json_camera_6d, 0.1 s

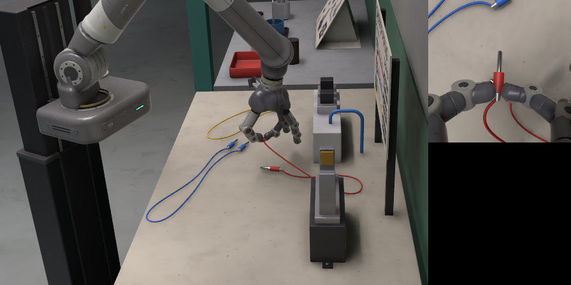R 141 -11 1952, -8 83 55, 89 -19 41, 6, tips 0 -17 158, 30 97 175, 0 12 161, -30 96 175. Base. Camera 962, -8 -89 -45
{"arm": {"position": [0.141, -0.011, 1.952], "rotation": [-0.441, -0.527, 0.726, 0.894, -0.187, 0.408], "gripper": 0.006, "thumb": [0.000, -0.017, 0.158], "index": [0.030, 0.097, 0.175], "middle": [0.000, 0.012, 0.161], "ring": [-0.030, 0.096, 0.175]}, "base": [0.000, 0.000, 0.000]}

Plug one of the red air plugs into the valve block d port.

{"arm": {"position": [0.141, -0.024, 1.969], "rotation": [-0.214, -0.465, 0.859, 0.976, -0.137, 0.169], "gripper": 0.000, "thumb": [0.000, -0.002, 0.149], "index": [0.030, 0.097, 0.175], "middle": [0.000, -0.013, 0.144], "ring": [-0.030, 0.098, 0.175]}, "base": [0.000, 0.000, 0.000]}
